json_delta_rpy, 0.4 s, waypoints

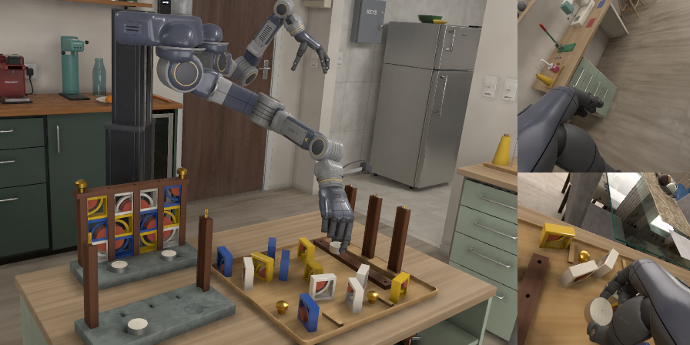R 531 -392 96, 1 1 -100, 28 -96 0, 19, tips 15 23 124, 15 70 125, 6 44 63, -9 41 57, -20 39 53. L 430 385 444, 0 0 -100, -100 0 0, 96, tips 15 12 123, 21 -106 124, 4 -106 125, -13 -107 122, -28 -104 102. Base. Camera 402 -1561 604, -6 96 -28, 99 9 7

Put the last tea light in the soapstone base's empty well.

{"right": {"position": {"x": -97.4, "y": -128.7, "z": 18.3}, "rotation": {"roll": -0.2, "pitch": 0.2, "yaw": 22.4}, "grip": 0.05, "thumb": {"thumb_x": 0.9, "thumb_y": 10.6, "thumb_z": -2.0}, "index": {"index_x": 1.3, "index_y": -10.8, "index_z": -2.1}, "middle": {"middle_x": 0.0, "middle_y": 0.0, "middle_z": -0.1}, "ring": {"ring_x": -0.2, "ring_y": 0.0, "ring_z": 0.1}, "little": {"little_x": 0.1, "little_y": 0.6, "little_z": -0.3}}, "left": {"position": {"x": 0.1, "y": -0.7, "z": 0.0}, "rotation": {"roll": 0.1, "pitch": 0.0, "yaw": 0.0}}}
